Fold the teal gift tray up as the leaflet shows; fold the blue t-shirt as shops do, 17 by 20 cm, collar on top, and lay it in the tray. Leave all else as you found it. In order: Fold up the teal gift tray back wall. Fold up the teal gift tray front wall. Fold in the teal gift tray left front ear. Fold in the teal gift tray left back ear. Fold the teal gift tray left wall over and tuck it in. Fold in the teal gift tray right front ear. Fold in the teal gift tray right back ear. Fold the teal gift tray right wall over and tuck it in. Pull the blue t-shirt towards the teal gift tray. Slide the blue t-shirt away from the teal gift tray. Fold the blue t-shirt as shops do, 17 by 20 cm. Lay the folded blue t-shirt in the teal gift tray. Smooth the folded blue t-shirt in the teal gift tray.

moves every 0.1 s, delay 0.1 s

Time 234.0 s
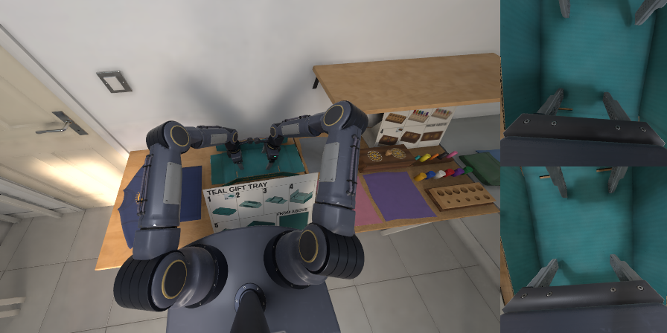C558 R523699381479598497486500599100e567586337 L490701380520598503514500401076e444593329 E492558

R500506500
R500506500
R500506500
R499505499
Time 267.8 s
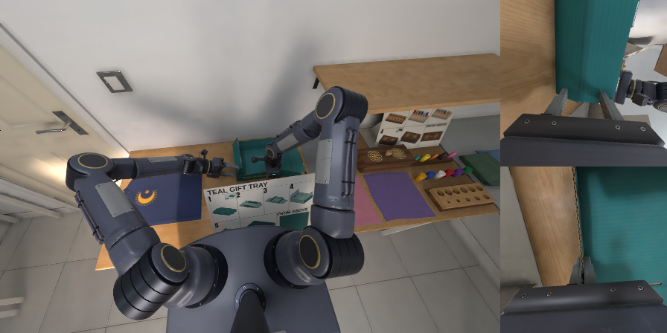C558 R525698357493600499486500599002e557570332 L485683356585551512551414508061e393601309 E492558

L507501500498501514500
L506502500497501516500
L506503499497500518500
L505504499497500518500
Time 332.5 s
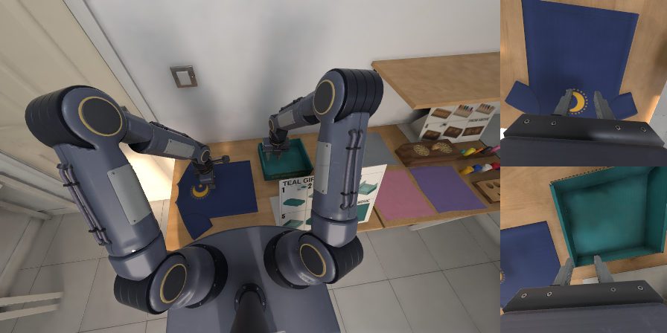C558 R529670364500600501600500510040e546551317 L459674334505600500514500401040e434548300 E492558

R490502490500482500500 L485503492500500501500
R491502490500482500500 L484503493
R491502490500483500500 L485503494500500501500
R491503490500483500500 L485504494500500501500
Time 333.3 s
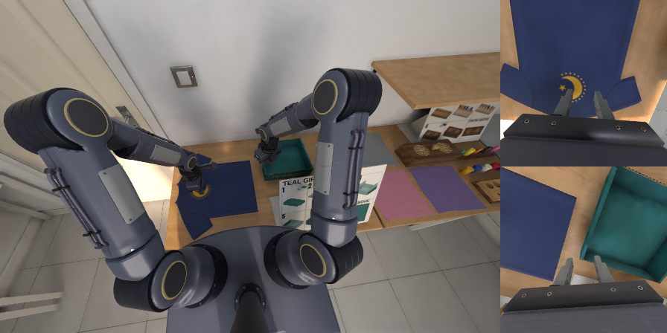C558 R520673356500600500581500558040e546551317 L446677330503600500514500401040e428549298 E492558

R490502490500482500500 L484503493500500501500
R490502489500482500500 L484504493
R489503488500482500500 L485504493500501501500
R489503489500482500500 L485504493
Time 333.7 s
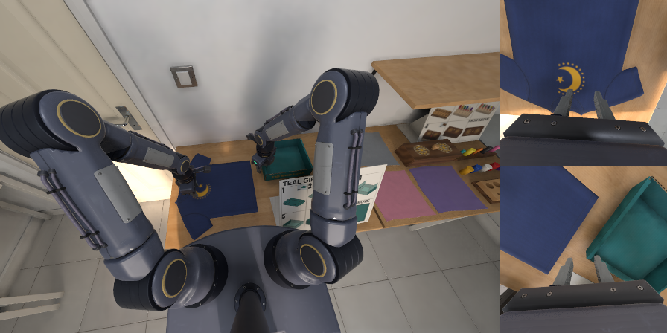C558 R515674352500600500563500578040e545551318 L439679327502600500513500401040e425549297 E492558

R489502490500483500500 L485503493500500501500
R490502490500482500500 L485503493
R491504489500482500500 L485504493500500501500
R493510484500483500500 L485509492
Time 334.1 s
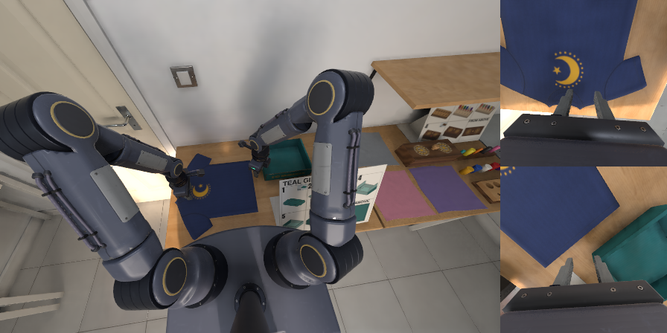C558 R511676349500600500541500591040e543552318 L433681325501600500513500401040e422550297 E492558

R495517478500482500500 L484514490
R496521475500482500500 L483516489
R495521475500482500500 L483517489
R494520475500482500500 L483516489
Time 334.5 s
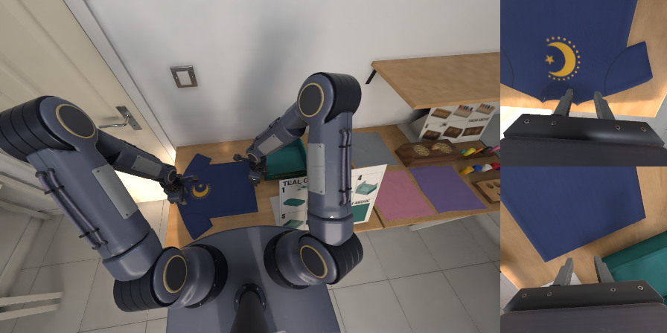C558 R508685338500600500513500599040e538555321 L425688320500600500513500401040e418554299 E492558

R494521475500482501500 L483514490
R494521475500482501500 L483513490
R495520477501484500500 L484513491
R497513485501490500500 L490508493
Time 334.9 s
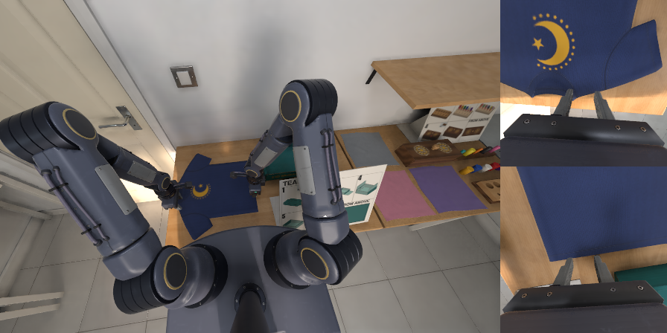C558 R506693330500600500491500600040e528559322 L418693317500600500513500401040e414558302 E492558

R499505494500496500500
R501500499 L501499499
hold
hold
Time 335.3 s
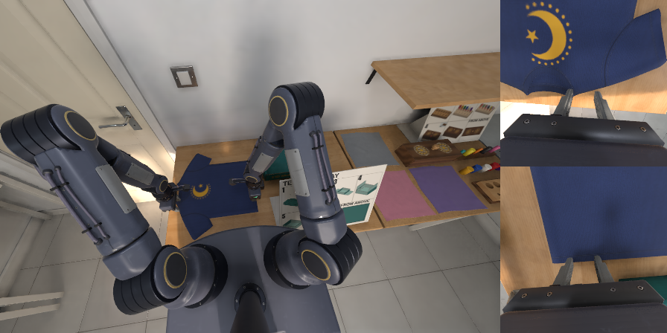C558 R506694328500600500487500599040e526560322 L417694316500600500513500401040e413559302 E492558

hold
hold
R502500500
hold
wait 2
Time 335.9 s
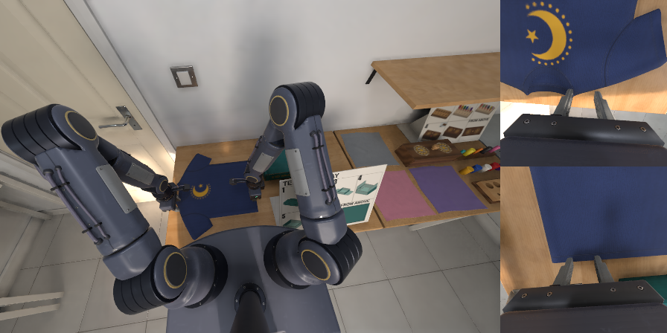C558 R506694328500600500487500599040e526560322 L417694316500600500513500401040e413559302 E492558

R502508495 L503507498
R503516492 L505514497500500501500
R503516494 L504515498
R502512497 L502512498
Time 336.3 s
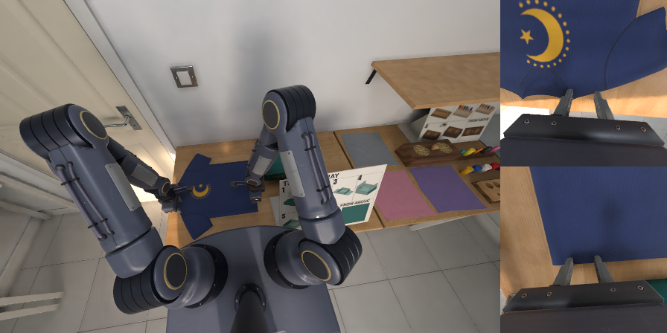C558 R507699326500600500487500599040e521564322 L419699316500600500513500401040e417562307 E492558

R501508499 L500508498
R500505499 L499505499
R500502499 L500502500
R500502499
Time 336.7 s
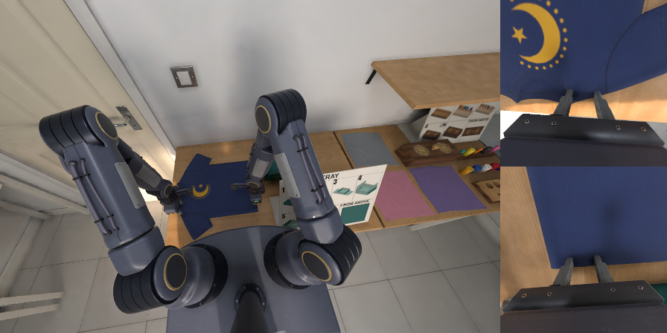C558 R507702326500600500487500599040e518565323 L418701316500600500513500401040e417565309 E492558

hold
hold
R500502499500500500494 L500501500500500500494
hold
L501501500
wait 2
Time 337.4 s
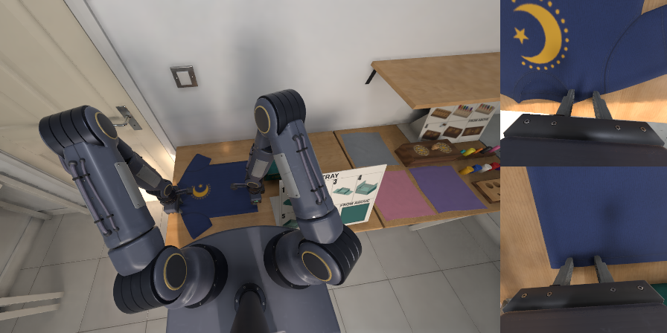C558 R507701326500600500487500599035e518565323 L418701316500600500513500401034e417565309 E492558

hold
R500502499500500500495 L501501499500500500495
hold
hold
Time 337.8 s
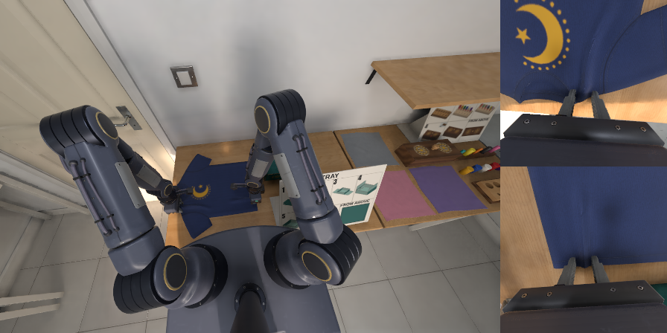C558 R506701326500600500487500599030e518565323 L418701316499600500513501401030e417565309 E492558

hold
R501502499500500500494 L501501499500500500495
hold
hold
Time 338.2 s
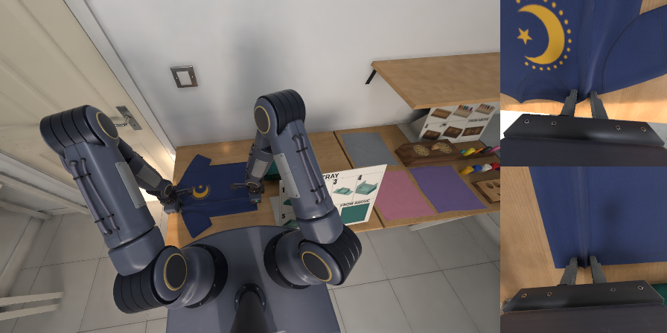C558 R506701327500600500487500599024e518565323 L418701316500600501513501401025e417565309 E492558

hold
R501502499500500500495 L501501499499500500494
hold
hold
hold
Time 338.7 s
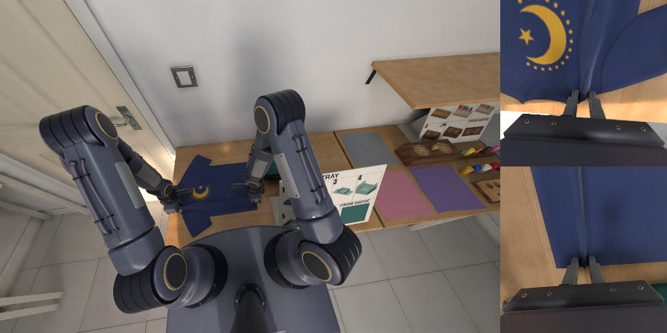C558 R506701327501600500487500599020e518565323 L419701316500600500513500401019e417565309 E492558

R501502499500500500494 L500501499500500500495
hold
hold
hold
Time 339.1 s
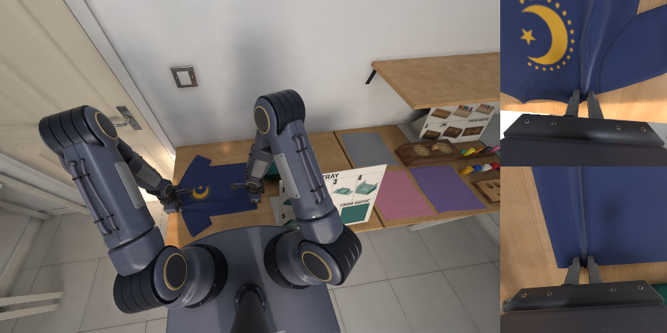C558 R506701327501600500487500599014e518565323 L418701316500600500513500401015e417565309 E492558

R501502499500500501495 L501501499500500500495
hold
R501502499500500500500
hold
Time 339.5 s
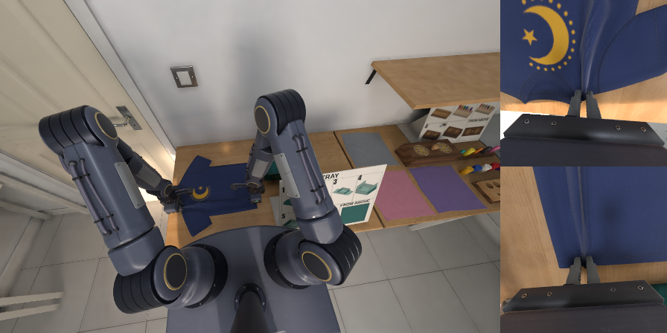C558 R506701327500600500487500599010e518565323 L418701316500600500513501401010e417565309 E492558

R501502499500500500497 L500501498500500500497
hold
hold
L501501499499500500503
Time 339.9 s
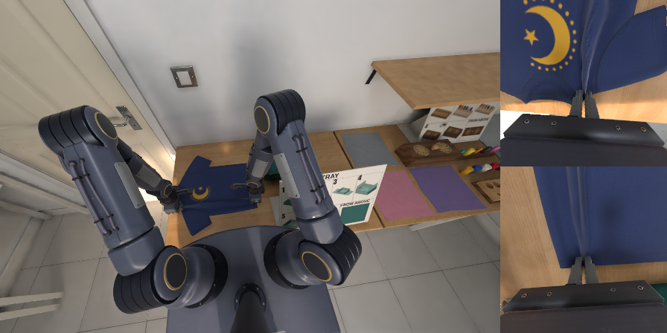C558 R506701327500600500487500599006e518565323 L418701316500600501513501401005e417565309 E492558

L501501499499500500495
hold
hold
hold
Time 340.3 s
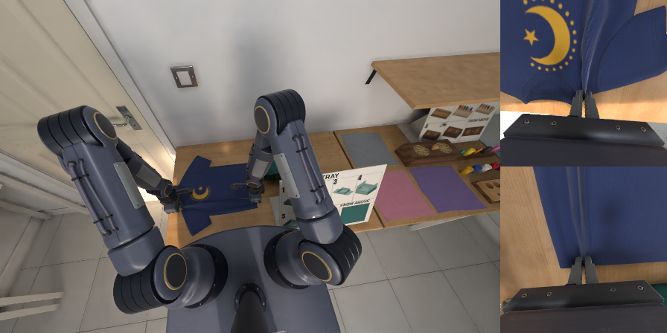C558 R506701327500600500487500599006e518565323 L419701316500600500513500401004e417565309 E492558

hold
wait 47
R500499498 L500498499
R500495499 L500494499
R500492499 L500490499
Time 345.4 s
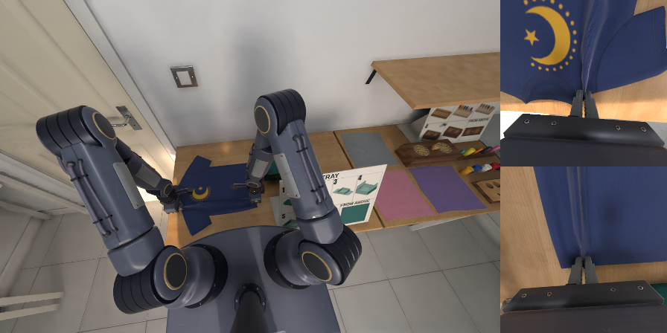C558 R506701326500600500487500599005e519565322 L418700316500600500513500401004e416564308 E492558

R500489500 L500487500
R499480504 L500479503
R499472509 L500472507
R500467510 L500467508
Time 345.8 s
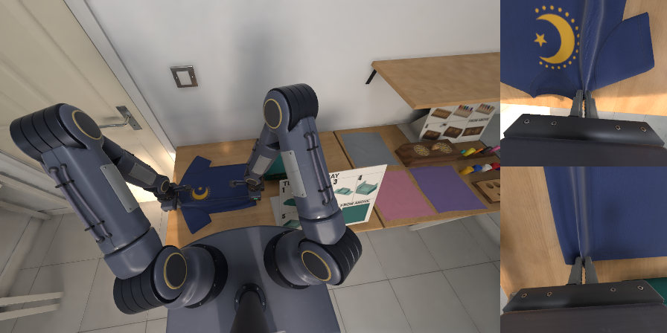C558 R506693328500600500487500599005e527559321 L418692318500600500513500401004e414557300 E492558

R500466509 L499467509
R500466508 L499467510
R499468507 L499468509
R499469504 L500468506
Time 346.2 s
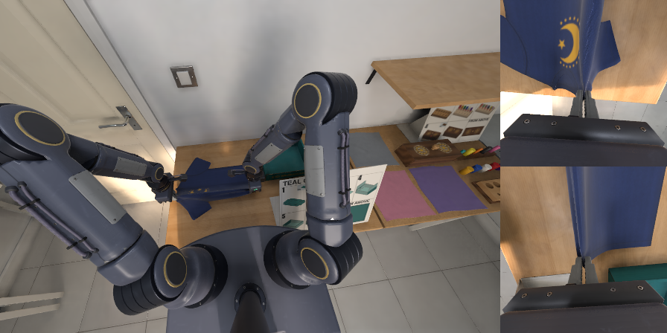C558 R505679332500600500487500599005e539551317 L417679322500600500513500401004e411549289 E492558

R498469501 L501468502
R500469499 L501468499
R500469498 L501468499
R500467498 L501467499
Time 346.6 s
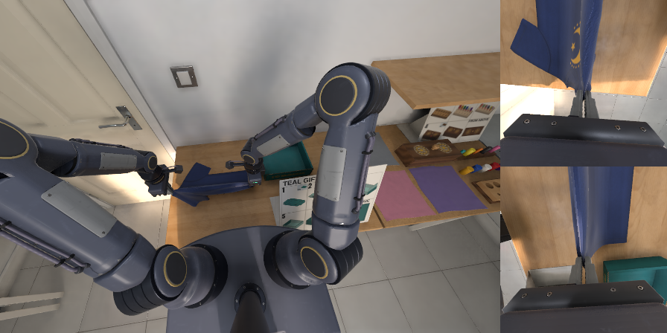C558 R505666333500600500487500599005e547545310 L418665323500600500513500401004e412542278 E492558

R499469498 L500470498
R500480498 L500481498
hold
hold
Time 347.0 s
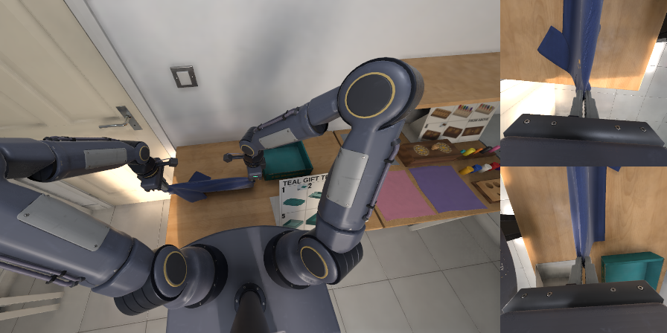C558 R504657332500600500487500599005e551541305 L417657322500600500513500401004e413539271 E492558

hold
L501499499
hold
hold
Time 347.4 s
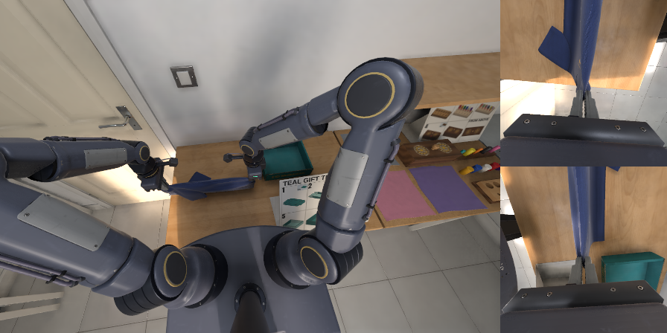C558 R504657332500600500487500599005e551541305 L417657322500600500513500401004e413539271 E492558

L502499499
hold
hold
hold
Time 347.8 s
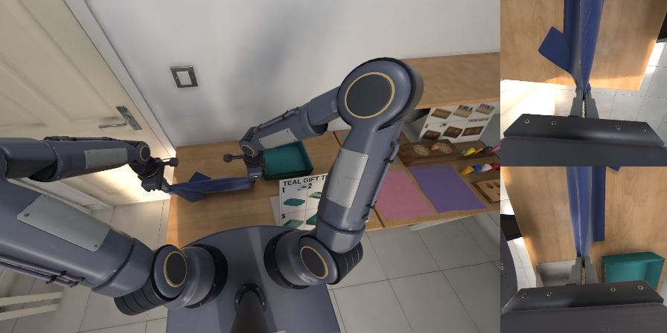C558 R504657332500600500487500599005e551541305 L418657322500600500513500401004e413539271 E492558

hold
hold
hold
hold
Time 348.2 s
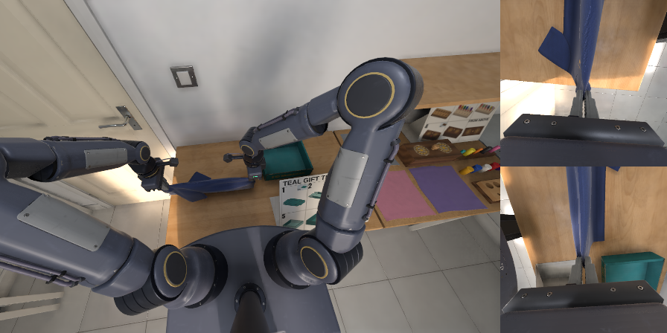C558 R504657332500600500487500599005e551541305 L418657322500600500513500401004e413539271 E492558

R501497499 L500497498
R503488495 L501488493
R504477490 L502478488
R504471485 L503472486
R504471484 L503471486
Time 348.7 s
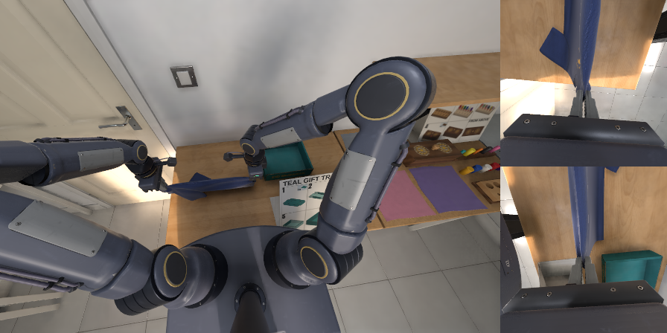C558 R505651329500600500487500599005e555538298 L418651319500600500513500401004e415536262 E492558

R504472485 L502472486
R504471484 L502471486
R504472481 L504471483
R504473480 L505473479
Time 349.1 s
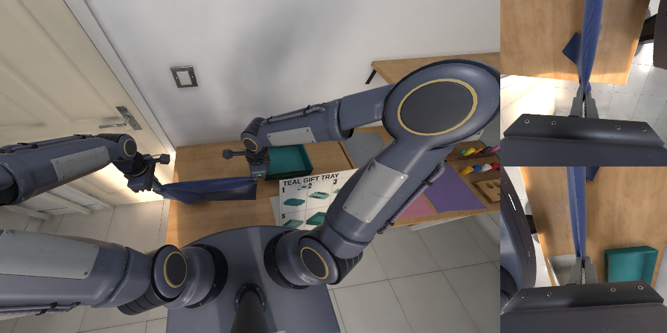C558 R507639323500600501487499599005e562534288 L419639314500600500513500401004e418533249 E492558

R504473479 L505474477
R504473479 L505474477
R504475479 L505474477
R503477479 L504474477
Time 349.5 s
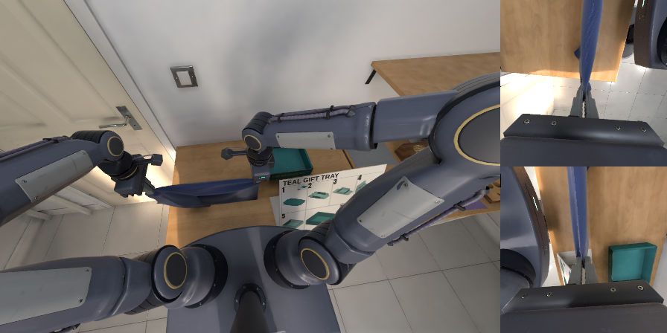C558 R508628315500600501487499599005e568532277 L421628305500600500513500401004e422533233 E492558

R503482481 L503479481
R502485485 L502484486
R502488487 L502488488
R501489489 L501490489
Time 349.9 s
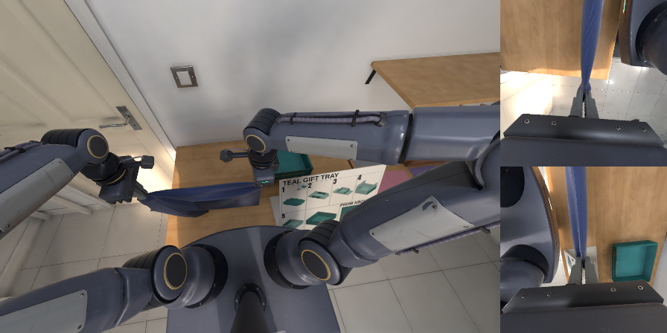C558 R509620308500600501487499599005e572532271 L422620298500600500513500401004e425534223 E492558

R501493492 L501494492
hold
L500499499
hold
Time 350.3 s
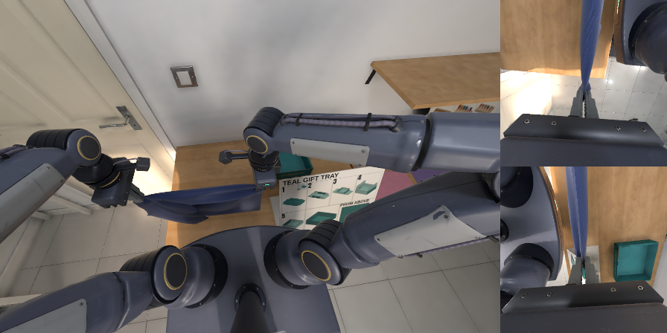C558 R509618305500600500487500599005e573532269 L422618295500600500513500401004e425535221 E492558

hold
hold
hold
hold
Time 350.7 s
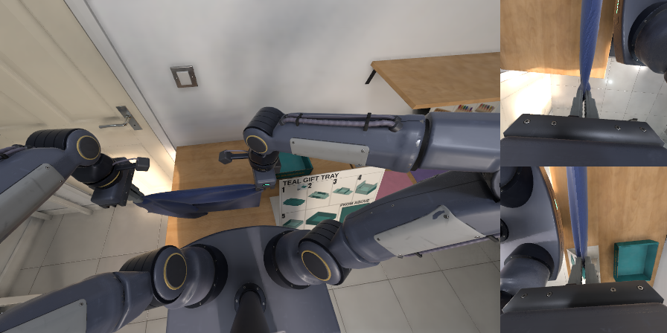C558 R509618305500600500487500599005e573532269 L422618295500600500513500401004e425535221 E492558

hold
hold
hold
hold
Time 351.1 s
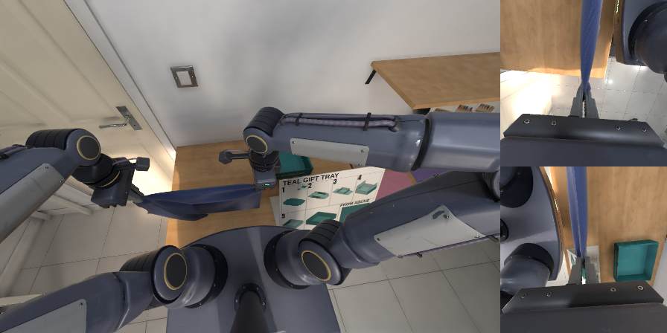C558 R509618306500600500487500599005e573532269 L422618295500600500513500401004e425535221 E492558

hold
hold
hold
hold
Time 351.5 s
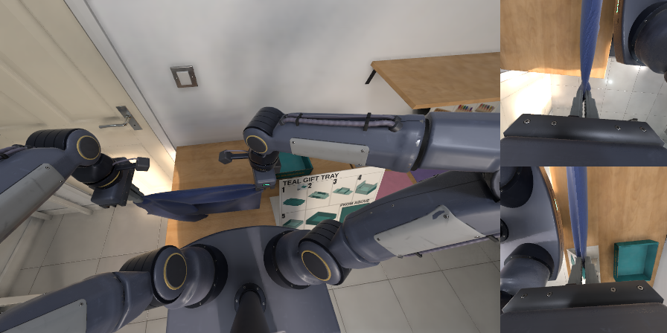C558 R509618306500600500487500599005e573532269 L422618295500600500513500401004e425535221 E492558

hold
hold
hold
hold
R500505508 L500505507
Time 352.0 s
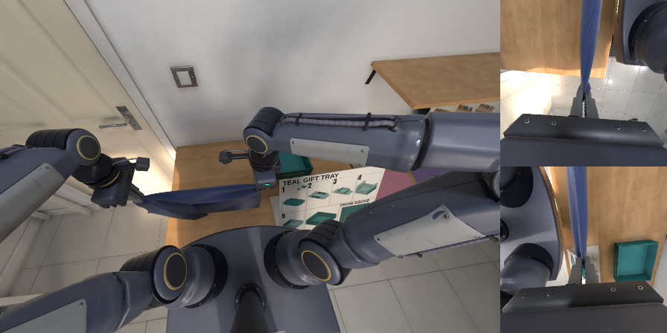C558 R509618306500600500487500599005e573532269 L422618295500600500513500401004e425535221 E492558

R499511516 L498511515
R497514521 L496514520
R496515520 L495514519
R496516520 L496516521
